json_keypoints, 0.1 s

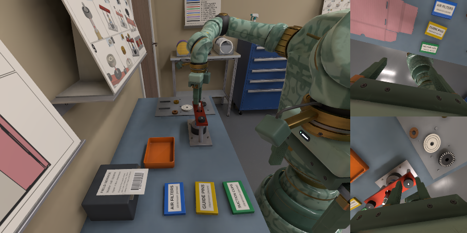R 446 -195 122, 1 0 -100, -37 -93 0, 36. L 346 272 188, 0 0 -100, 0 -100 0, 110. Base. Camera 531 438 434, 2 -85 -53, -100 1 -4
{"right": {"points": [444.9, -195.7, 242.5, 456.1, -169.7, 122.6, 435.5, -221.3, 122.3]}, "left": {"points": [346.4, 271.7, 307.8, 346.4, 206.8, 187.8, 346.2, 336.8, 187.9]}, "base": [0.0, 0.0, 0.000]}

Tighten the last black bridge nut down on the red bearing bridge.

{"right": {"points": [444.9, -194.5, 243.0, 443.4, -175.3, 122.9, 447.3, -214.7, 123.1]}, "left": {"points": [346.4, 271.8, 307.9, 346.4, 206.9, 187.8, 346.2, 336.9, 187.9]}}
